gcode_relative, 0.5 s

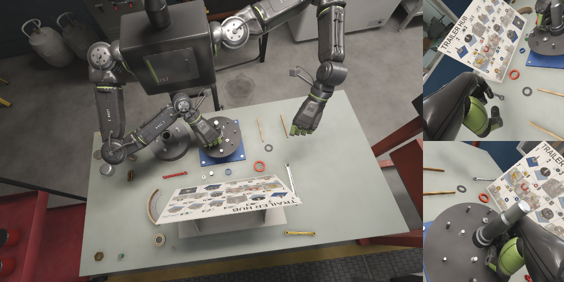R 267 91 928, -3 6 -100, 83 56 1, 2, tips 18 34 106, 19 58 108, 7 43 69, -10 41 61, -21 40 55. L 318 403 1015, 1 1 -100, -76 65 0, 8, tips 18 -30 106, 18 -63 108, 7 -43 74, -10 -40 66, -22 -39 60. Base. Camera 646 126 1761, -41 -5 -91, 13 98 -11

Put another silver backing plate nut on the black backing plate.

T1 G91 G1 X-0.2 Y-0.5 Z12.0 A0.0 B0.0 C0.0 S0.0
T1 M100 (thumb) -0.5 -0.9 0.1
T1 M100 (middle) 0.0 1.1 -2.3
T1 M100 (ring) 0.0 0.4 -1.4
T1 M100 (little) -0.2 1.0 -1.2
T2 G91 G1 X0.0 Y0.0 Z0.0 A0.0 B0.0 C0.0 S7.4
